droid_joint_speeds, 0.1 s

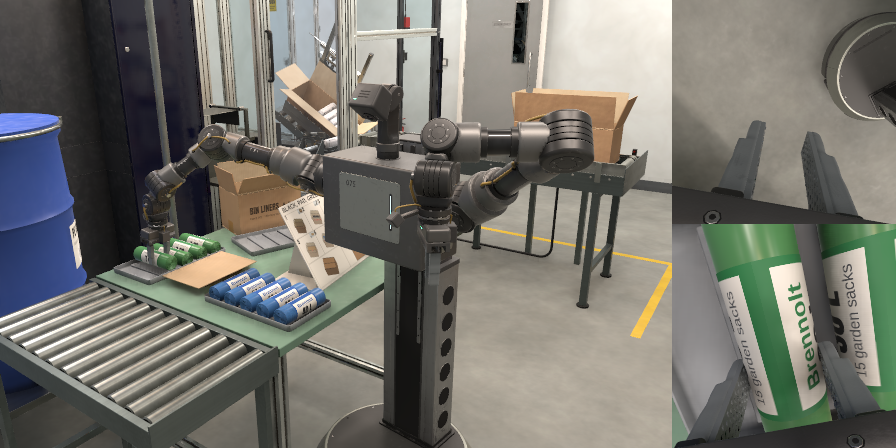R joints -42 110 -8 70 -42 24 -7, 341 -792 47, 2 -11 -99, -99 -13 0, 53. L joints 155 53 -126 131 -82 39 -65, 362 365 320, 0 0 -100, -70 -71 0, 30. Torso joints 674. Base. Camera 1319 1008 826, -68 -65 -32, -69 73 -2

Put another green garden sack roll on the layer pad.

[1.04, 0.12, -0.63, 0.19, -0.42, 0.09, -0.22, 0.61, 0.00, -0.01, 0.01, 0.00, 0.01, 0.01, 0.02, 0.73, 0.000, 0.000, 0.000, 0.00]
